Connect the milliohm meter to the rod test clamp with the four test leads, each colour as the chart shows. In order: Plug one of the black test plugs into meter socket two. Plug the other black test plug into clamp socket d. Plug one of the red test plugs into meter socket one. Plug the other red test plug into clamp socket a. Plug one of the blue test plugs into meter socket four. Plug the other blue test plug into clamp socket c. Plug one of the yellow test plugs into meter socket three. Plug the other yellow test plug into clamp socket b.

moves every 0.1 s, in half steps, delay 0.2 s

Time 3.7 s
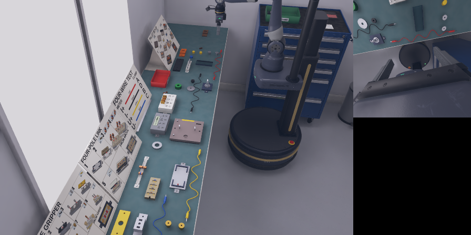C541 R577758778500600500510500599110e655678752

hold
B500503499
B501511498
B502523496
B502534494
B503544493
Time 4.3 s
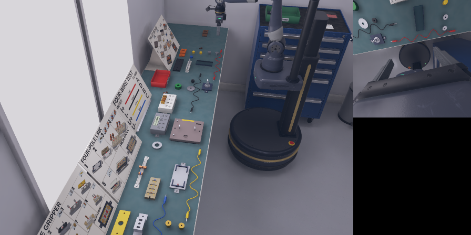C541 R577758776500600500511500599110e654678750

B504551492
B504559490
B504563489
R501498498 B505565488
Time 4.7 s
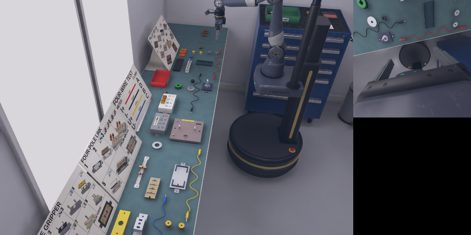C541 R574758759500600500513500599110e651678733

B506567488
R500500500 B505565489
B504561490
B504556490
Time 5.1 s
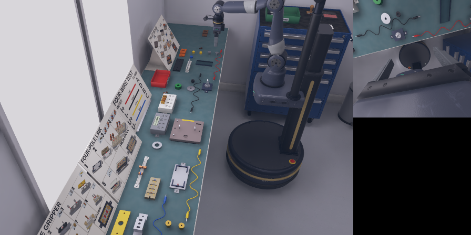C541 R569758734500600500516500599110e646678707

B504548491
B503539493
B502528495
B501519497
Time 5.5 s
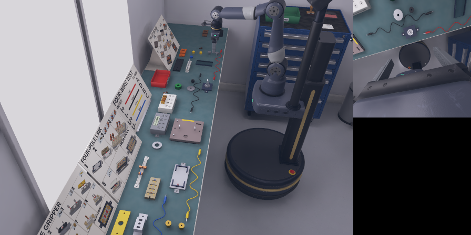C541 R565758715500600500519500598110e640678684

hold
hold
hold
hold
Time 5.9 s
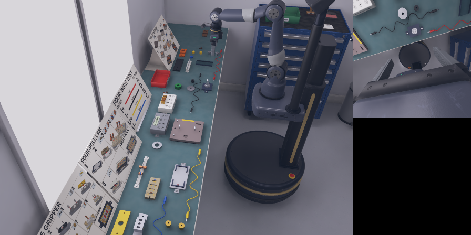C541 R564758709500600500520500598110e638678676

R500500497500500500460
R492506491500500500460
R480514481500500503460
R464526465501500508460
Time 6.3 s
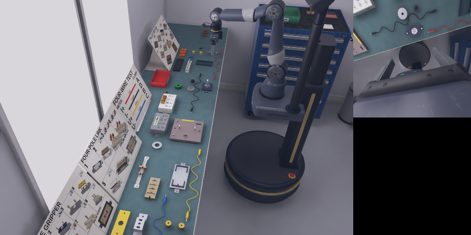C541 R563758709500600500520500598100e639678676

R453536453503500513460
R444544443503500515462
R439546436504500517500
R436548433503500518500
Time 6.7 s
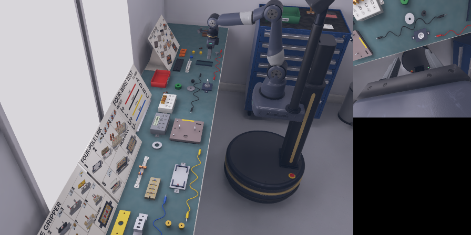C541 R555764701494600501520500598064e635679676

R436550433503500518500
R437546435503500518500
R439544436503500518500
R438548438503500518500
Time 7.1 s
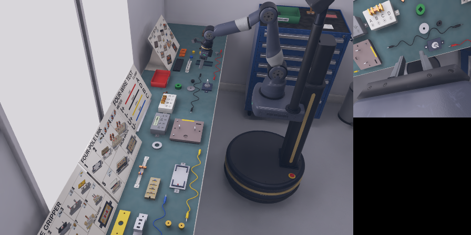C541 R541775686482598504520499598040e628681673

R438550438502500517500
R437550435503498518500
R437550435503500518500
R436550433503500518500
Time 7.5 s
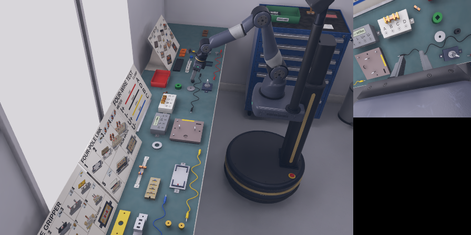C541 R527786672470595506520500598040e618684669

R434548435503500518500
R436546436503500518500
R441542440502500517500
R450536448501498514500
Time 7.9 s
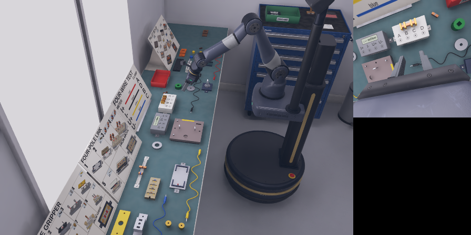C541 R514797658458590509520500598040e606691662

R461530460502498510500
R475520474502500507500
R486512483
R495502493
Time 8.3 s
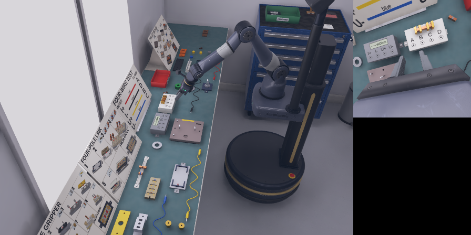C541 R503805647451586510519500598040e597699656

R498500499
R502498501
hold
hold
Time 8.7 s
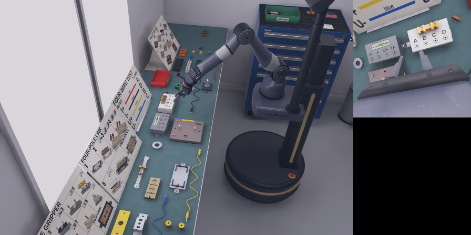C541 R502806645450586510520500598040e595702654

hold
hold
hold
R503496503
R505496504
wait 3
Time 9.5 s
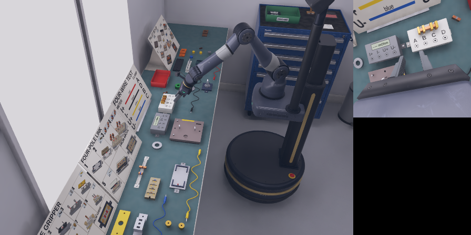C541 R502806645450586510520500598040e595701654

R510502506496504499500
R519506511490510494500
R523508514482520487500
R522508511476528485500
R525508508470534483500
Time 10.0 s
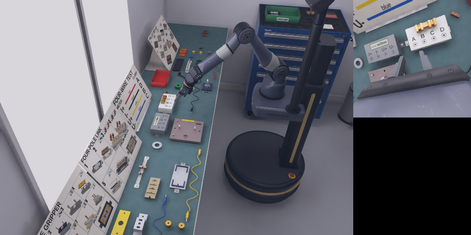C541 R504806647452587509523503597040e596701655

R525508508465536479500
R525510508465536479500
R524510509465538479500
R523506506465538479500
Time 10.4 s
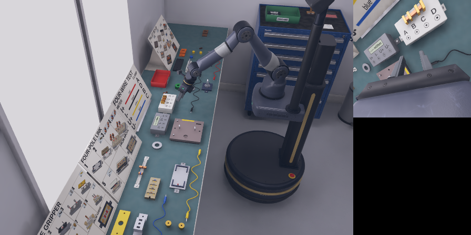C541 R509809648465594500547518587040e595701659

R523506506465538479500
R525506508465536479500
R525506508464536481500
R523506506464536481500
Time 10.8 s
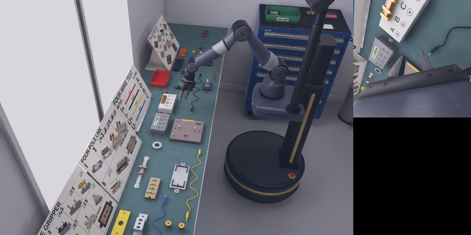C541 R514811650478596484572528563040e593702664

R520508507465538479500
R519506505465538479500
R519506505465536479500
R519506505465536479500
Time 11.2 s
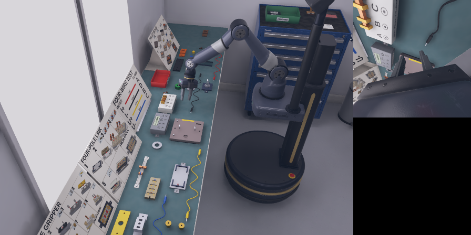C541 R518813651485592464591528532040e591704670

R519508505465536479500
R517506504467536480500
R515508504469536482500
R516512506472530484500
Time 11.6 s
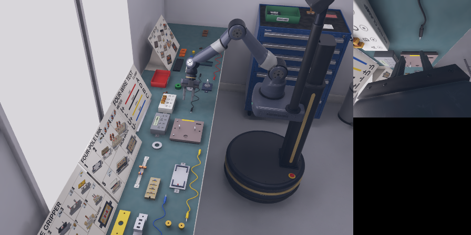C541 R522814652487582445599516500040e589706677

R515514510479522488500
R516514508488512493500
R515512507
R512508505
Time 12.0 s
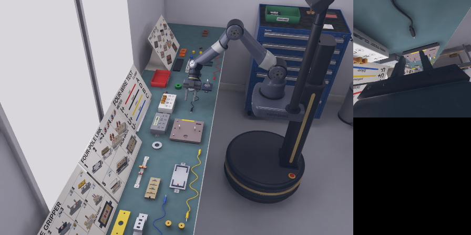C541 R525817653482572433597501476040e588709682

hold
hold
hold
R505510497500498500485
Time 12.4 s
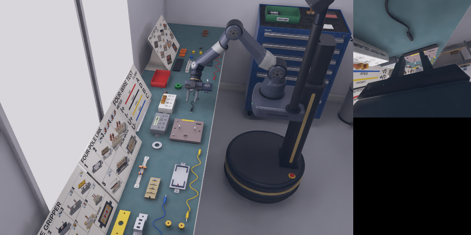C541 R527819654482571432597500474040e587710684

R509522495500496500500
R510538498500494500500
R507550501500492500500
R504550501500494500500
R504540501
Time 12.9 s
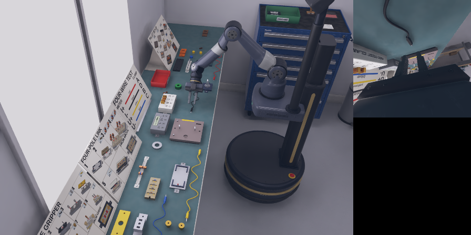C541 R528824654484571431597500477025e585713684

R502524501
R502516501
R502508501
hold
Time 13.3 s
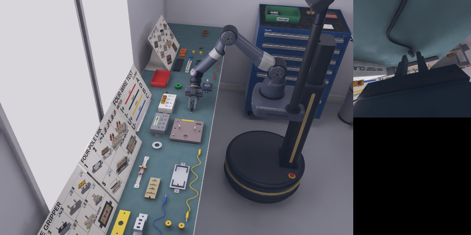C541 R529833654486571431598499480025e581719685

hold
R503500500500500500475
hold
hold
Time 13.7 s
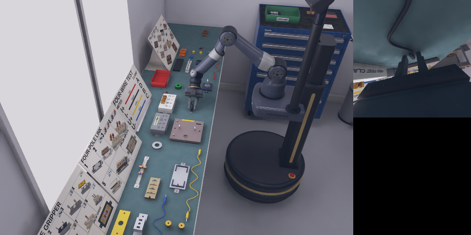C541 R529834654486571431598500480025e580720685

hold
R503500500
hold
hold
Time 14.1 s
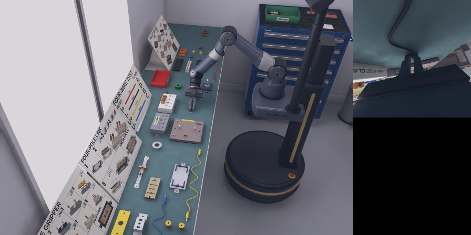C541 R529834654486571431598500480011e580720685

hold
R503484500
R504468495503498503500
R499452489514488509500
R497448479524478515500
R495452462532472521500
R494466445536470525500
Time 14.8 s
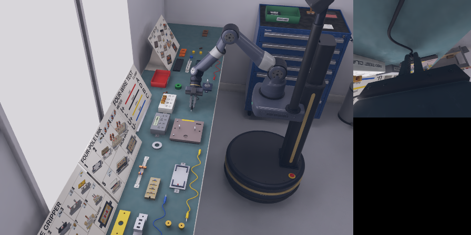C541 R529828653486573433598503483011e583715683

R492476438539468525500
R489482439539468525500
R489482439538468526500
R487482437536468525500
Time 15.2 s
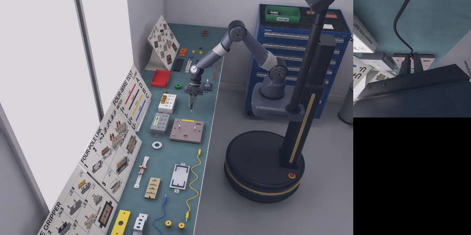C541 R527821642485586451597521509011e590705670

R480480439539468525500
R473478441538468524500
R464474444536468525500
R457472451538468526500
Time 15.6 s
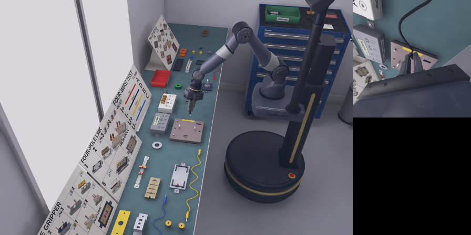C541 R523817629478594473586532539011e594702656

R452472457538468526500
R445470462538468526500
R442470467539468525500
R438472469539468525500
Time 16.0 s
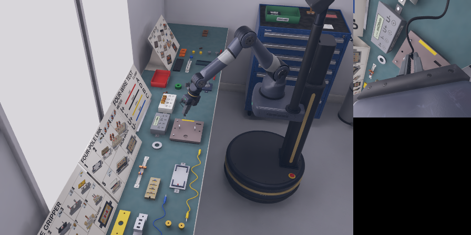C541 R514811617464593492567532567011e596703645

R432478475538468526500
R429482482538468526500
R430494496536468525500
R433508509535470524500
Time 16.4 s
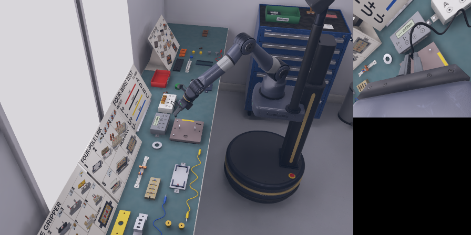C541 R500806610447585507542519588011e594709637

R453528513523480516500
R474542509512488510500
R492538506
R502524504
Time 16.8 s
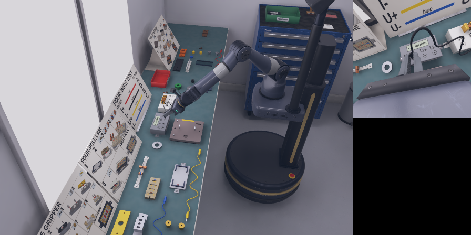C541 R486808610433573513521502598011e588718634

R505512504
R502504501
R502500501
hold
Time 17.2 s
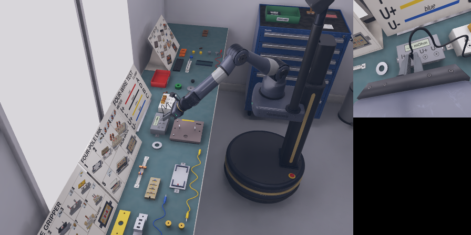C541 R485814610431571513519501598011e586721633

R502498501
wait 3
R502502501
R502508501
R502514501
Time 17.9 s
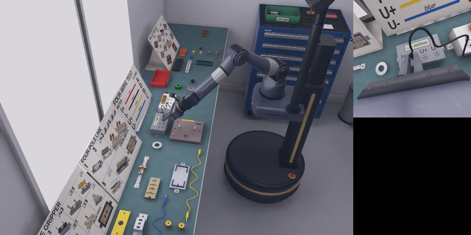C541 R485815610431571513519501598011e586722633

R502514501
R502510501
R503504503
R503504503
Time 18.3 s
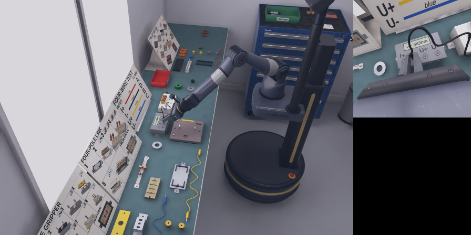C541 R485818610431571513519500598011e585724632

hold
hold
hold
R502508501
R502514501
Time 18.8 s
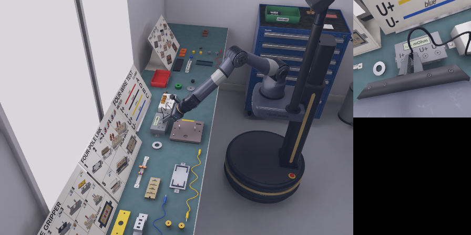C541 R485818610430571513519501598011e585724632

R503520503
R503522503
R504526501501500498500
R504524501
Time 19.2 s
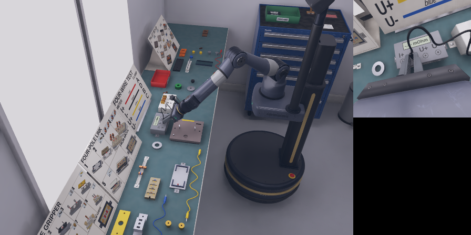C541 R485820610430570513519501598011e584725632

R503508503
R503496503
R503492503
hold
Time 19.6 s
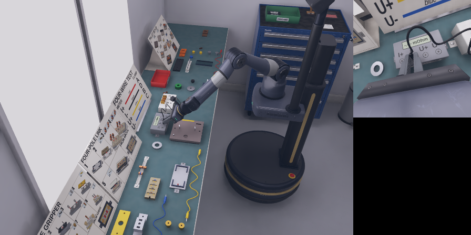C541 R485821610429569514519500598011e584726631

R502492501
hold
R502492501500500500514
R502494501499500502511
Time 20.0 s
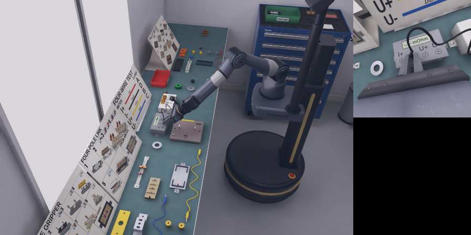C541 R485821610431571513519500598011e584725632

R504496501
R514492499
R527478496501500498518
R545460496505496491500
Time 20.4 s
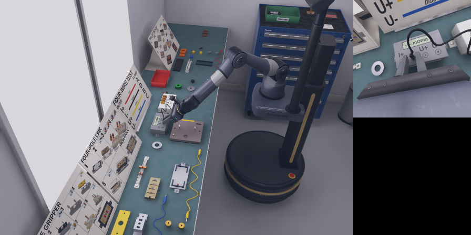C541 R485820610431571513519501598022e584725632

R558452499508490484500
R558456517513482472500
R555472540518474460500
R548488558518472453500
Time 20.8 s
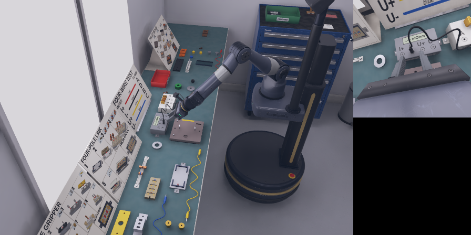C541 R494813610435574513516496599040e590716633

R540500567520472451500
R533506569518472453500
R532508574518470453500
R531508575520472454500
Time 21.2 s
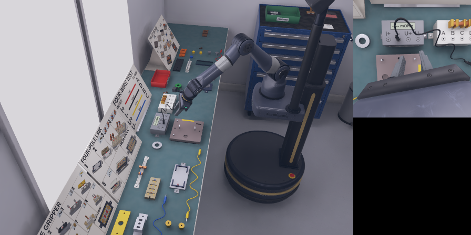C541 R503810620458589514493481598040e592709640

R531506575520472454500
R531504578520472454500
R530502580520472454500
R530502580520472454500
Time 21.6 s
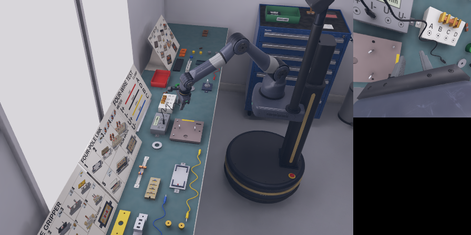C541 R510812636486597522464474590040e587712646

R529500581520474454500
R527502580520474454500
R527504577520472457500
R528508576520472457500
